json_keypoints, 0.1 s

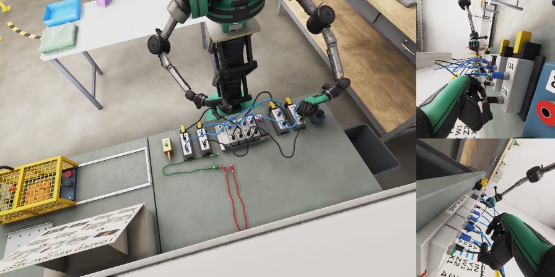R 492 -196 118, 96 23 -17, -23 97 7, 10, tips 17 29 106, 18 65 107, 6 43 74, -10 40 66, -21 39 59. L 600 180 91, 54 -44 -71, 41 88 -23, 4, tips 17 -33 107, 18 -61 108, 6 -44 74, -10 -40 66, -21 -39 60. Base. Camera 1037 -351 992, -46 3 -89, 25 96 -9
{"right": {"points": [377.2, -223.9, 138.6, 495.4, -210.3, 116.9, 488.7, -181.2, 119.0], "thumb": [17.1, 29.1, 106.0], "index": [17.9, 64.7, 107.4], "middle": [6.2, 43.3, 74.3], "ring": [-9.7, 39.9, 66.0], "little": [-21.4, 38.8, 59.4]}, "left": {"points": [534.7, 233.4, 176.4, 604.9, 190.9, 88.1, 595.2, 169.9, 93.7], "thumb": [17.5, -33.4, 106.7], "index": [18.3, -60.7, 108.0], "middle": [6.1, -44.0, 74.4], "ring": [-9.8, -40.4, 66.0], "little": [-21.1, -39.0, 59.6]}, "base": [0.0, 0.0, 0.000]}

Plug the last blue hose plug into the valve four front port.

{"right": {"points": [377.2, -223.9, 138.5, 495.4, -210.3, 116.9, 488.7, -181.4, 119.0], "thumb": [17.0, 29.1, 106.0], "index": [17.8, 64.6, 107.4], "middle": [6.2, 43.6, 74.2], "ring": [-9.8, 40.3, 65.7], "little": [-21.3, 38.7, 58.8]}, "left": {"points": [537.4, 229.8, 175.6, 607.5, 186.1, 87.7, 597.9, 165.4, 93.5], "thumb": [17.6, -33.5, 106.8], "index": [17.7, -60.2, 107.6], "middle": [6.0, -44.0, 74.6], "ring": [-9.8, -39.4, 66.0], "little": [-21.0, -38.9, 59.7]}}
